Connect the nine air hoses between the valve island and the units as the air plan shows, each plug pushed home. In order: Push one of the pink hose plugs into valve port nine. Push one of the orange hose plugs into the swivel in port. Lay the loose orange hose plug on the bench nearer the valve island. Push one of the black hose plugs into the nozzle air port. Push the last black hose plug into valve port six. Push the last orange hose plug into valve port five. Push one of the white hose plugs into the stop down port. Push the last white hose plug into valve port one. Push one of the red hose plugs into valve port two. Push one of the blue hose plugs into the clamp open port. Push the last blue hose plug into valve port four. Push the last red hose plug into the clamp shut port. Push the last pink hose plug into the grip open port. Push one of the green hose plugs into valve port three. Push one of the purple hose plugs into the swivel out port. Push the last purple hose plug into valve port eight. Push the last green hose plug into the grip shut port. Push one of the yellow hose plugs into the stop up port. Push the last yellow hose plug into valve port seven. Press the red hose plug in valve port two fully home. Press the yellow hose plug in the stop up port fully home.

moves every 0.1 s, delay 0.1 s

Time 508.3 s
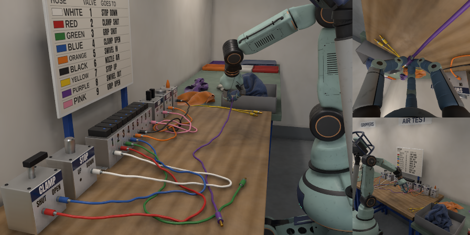C518 R559587581509584554401500516005t500482644i505505645m495504645e627500518

hold
hold
R506497516501502500500
R512493531501504500500
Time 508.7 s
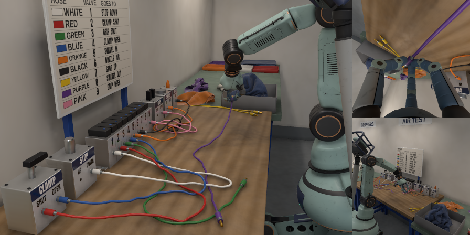C518 R560587583509584554401500517005t500482644i505505645m495504645e627500517

R514492538502504500500
R514492538502504499500t500520489i474483477m527484476
R514492537502505499500t500523487i472482473m529482472
R514491537503505500500t500526485i469480469m532481468
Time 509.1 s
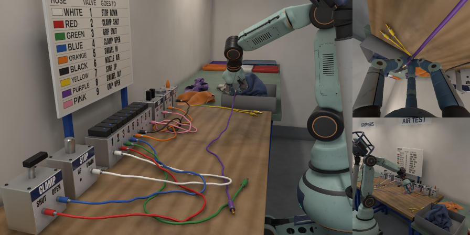C518 R566583599514583555403500524004t500482644i505505645m495504645e623500517

R514492537503504500500
R514490536503504499500t500525485
R512481531504502499500
R510471527506500498500
